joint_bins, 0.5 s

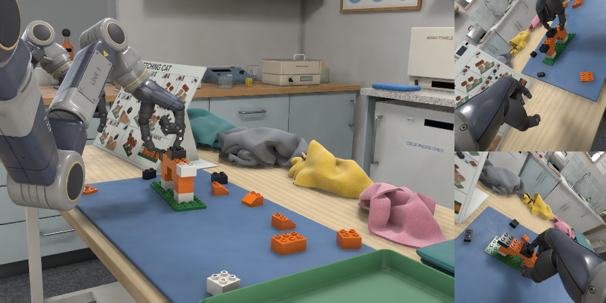R joints -55 45 4 84 -35 -103 43, 457 123 125, 3 1 -100, 99 -13 2, 23, tips 15 20 124, 15 73 125, 6 43 74, -10 40 66, -21 40 60. L joints 70 34 -24 107 57 -114 -42, 377 391 122, 0 -1 -100, -86 51 -1, 25, tips 15 -19 124, 15 -75 125, 6 -44 74, -10 -40 66, -21 -39 59. Torso joints 533. Base. Camera 44 -829 338, 50 84 -22, 86 -51 2

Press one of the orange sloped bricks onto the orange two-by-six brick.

132 141 128 129 130 119 115 64 128 128 128 128 129 129 128 128 128 128 128 128 128 128 128 128 128 128 129 128 127 128 67 128 128 128 128 128 128 128 128 128 128 128 128 128 128 128 128 128 128 128
